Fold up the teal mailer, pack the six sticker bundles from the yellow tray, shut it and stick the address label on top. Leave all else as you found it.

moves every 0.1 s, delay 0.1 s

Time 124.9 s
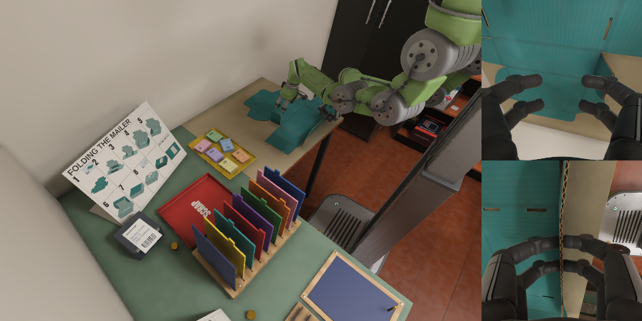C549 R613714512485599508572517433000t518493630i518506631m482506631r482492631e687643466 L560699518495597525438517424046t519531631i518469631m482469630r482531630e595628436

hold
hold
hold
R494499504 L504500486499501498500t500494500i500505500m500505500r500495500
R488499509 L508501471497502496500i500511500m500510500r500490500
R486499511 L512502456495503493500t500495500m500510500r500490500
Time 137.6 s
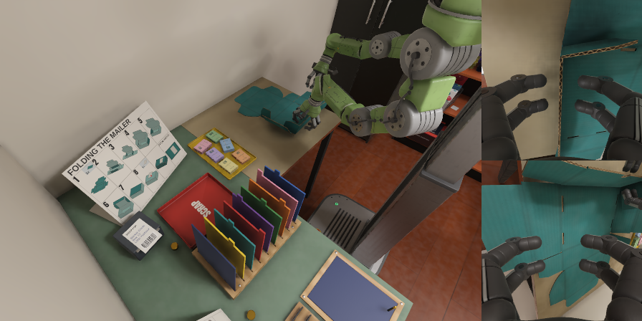C549 R598702557462582458444443439046t518469630i518531631m482531631r482469631e654622521 L577711496483598510424481563036t518526630i518474630m482474631r482526630e609639418

hold
L500500500
R500499499 L500499500
L500499499
hold
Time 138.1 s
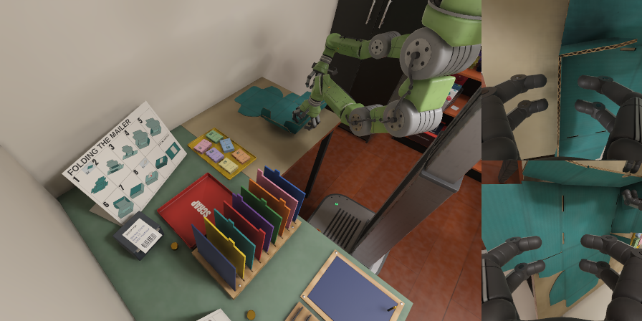C549 R598702557462582458444443439046t518469630i518531631m482531631r482469631e653622521 L577711497483598510424481563036t518526630i518474630m482474631r482526630e609639418

hold
Lt500494500i500505500m500505500r500495500
hold
Li500505500m500505500r500495500
Lt500498500i500505500m500505500r500495500
Li500505500m500505500r500495500
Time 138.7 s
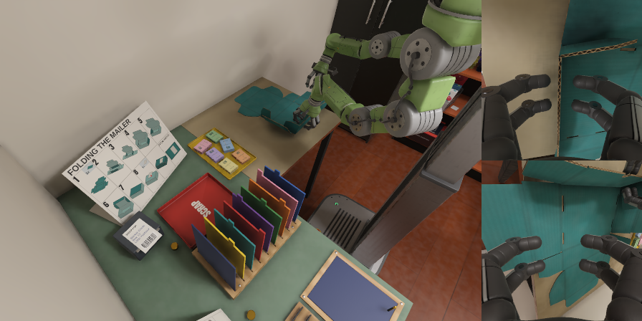C549 R598702557462582458445443439046t518469630i518531631m482531631r482469631e653622521 L577711497483598510424481563025t518520631i518480630m482480631r482520630e609639418

Lt500498500i500505500m500505500r500495500
Lt500497500i500505500m500505500r500495500
Lt500496500i500505500m500505500r500495500
Lt500496500i500505500m500505500r500495500
Lt500496500i500505500m500505500r500495500
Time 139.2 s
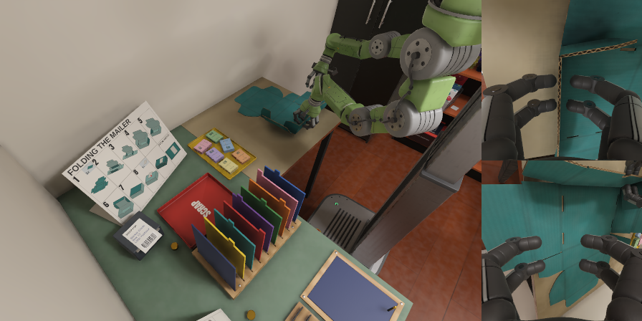C549 R598702557462582458445443439046t518469630i518531631m482531631r482469631e653622521 L577711497483598510424481563014t518516631i518487630m482487631r482513630e609639418

Lt500496500i500505500m500505500r500495500
Lt500496500i500505500m500505500r500495500
Lt500496500i500505500m500506500r500495500
Lt500496500i500502500m500501499r500501500
Lt500495500i500499500m500500499r500500499
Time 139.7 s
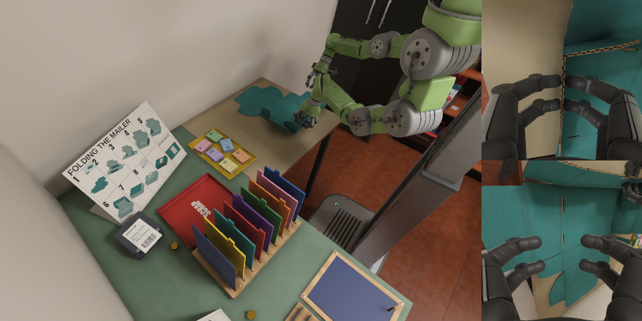C549 R598702557462582458445443439046t518469630i518531631m482531631r482469631e653622521 L577711497483598510424481563002t518510631i518493631m482493632r482508631e609639418

Lt500500499i500502499m500502499r500498499
Lt500495496i500512493m500513493r500488494
Lt500489491i500521485m500522485r500480487
Lt500485488i500524480m500526479r500475480
Lt500485489i500523481m500525480
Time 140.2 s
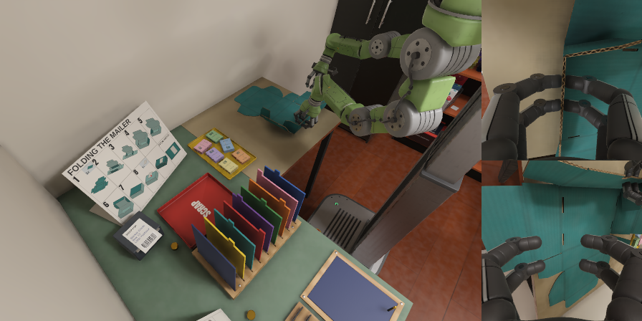C549 R598702557462582458445443439046t518469630i518531631m482531631r482469631e653622521 L577711497483598510424481563000t518508630i518494630m482494631r482508630e609639418

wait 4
L500499498
hold
hold
hold
R500505498 L508499493
R500511498 L515499486
R500513499500500500500 L518499483
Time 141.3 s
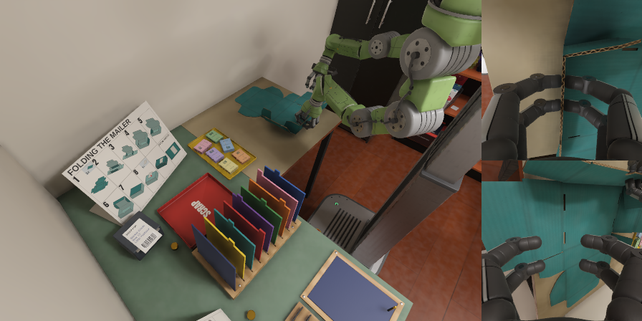C549 R598704557462582458444443439046t518469630i518531631m482531631r482469631e653623521 L579711495483598510424481563000t518508630i518494630m482494631r482508630e609639417

R501511499 L519499483
R501506499 L519499483
L519499483
L519499483
R500499498 L519499483
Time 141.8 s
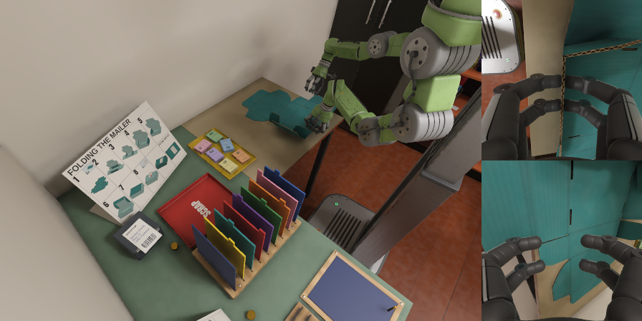C549 R598708557462582458445443439046t518469630i518531631m482531631r482469631e652623523 L589711486483598510424480562000t518508630i518494630m482494631r482508630e613640406

L518500484
L516501485
L510500491
hold
hold
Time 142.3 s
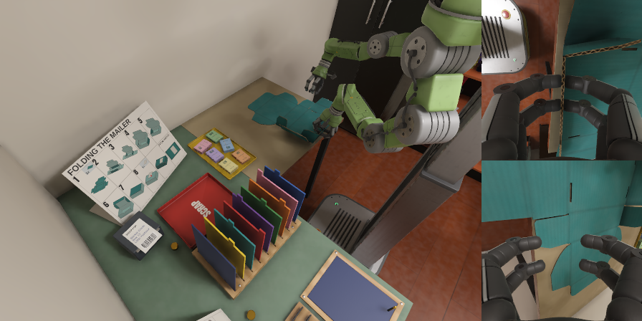C549 R598708557462582458444443439046t518469630i518531631m482531631r482469631e652623523 L597711480483598510424480562000t518508630i518494630m482494631r482508630e615640398

hold
hold
R500507498 L499498497502501498500
R500515498 L498497496504501496500m500524481r500474479
R500516498 L498496497505500495500
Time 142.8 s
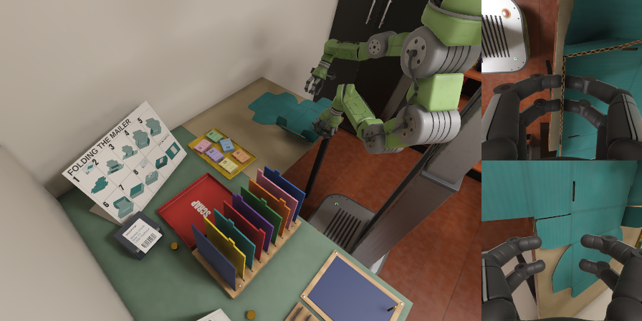C549 R598711557462582457445443439046t518469630i518531631m482531631r482469631e652623523 L597710479485598512424481563000t518508630i518494630m482494631r482508630e615640397

R500513499 L498496497506500496500
R499509498 L499497497505500497500
R498505496 L499498496503500497500
R493500489501501499500 L499498498
R487496482502501499500
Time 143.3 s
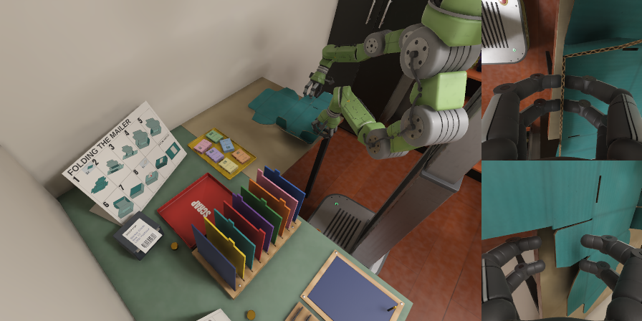C549 R597716556462582458444443439046t518469630i518531631m482531631r482469631e650623526 L596709478492598519423481561000t518508630i518494630m482494631r482508630e616640392

R485490480506502500500e508520462
R486484481510504501500e515525452 L500500498501500500500e500503499
R486482478512505501500e516521452 Le500504500
R483484472512505502500 L501500500499500501500
R479489467512504502500 L502500501497500502500
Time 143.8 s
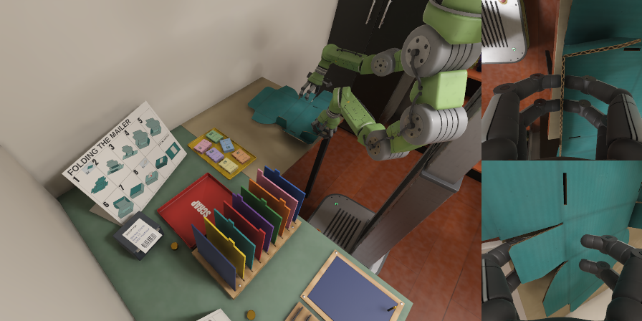C549 R588710546460588474440453435046t518469631i518531631m482531631r482468631e655634506 L596709478492598520423481561000t518508630i518494630m482494631r482508630e616641391

R477501465512503499500 L502502502496500503500
R477513466513502496500t501503500 L502501505496501504500
R479522471513501493500t501505499 L503501505495502505500
R484524478511501492500t501506499 L503501504496502504500t500487491r500472476
R490522486509500493500 L502501502498502502500
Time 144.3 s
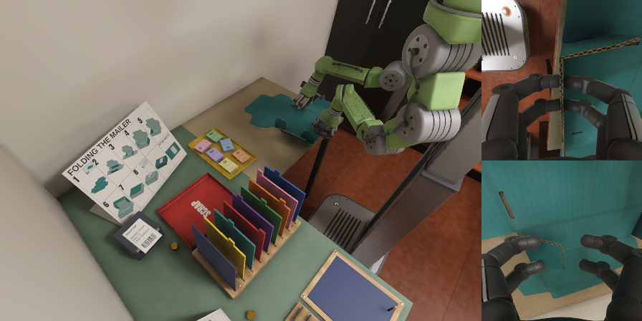C549 R577715530466594497435475428046t519469631i518531631m482531631r482469631e658639488 L597710479485598511424481562000t518507630i518493630m482495631r482509631e615641397

R495517492507500496500
R498508496
R500504497500500500500 L501499499
Rt500500502
R501501499
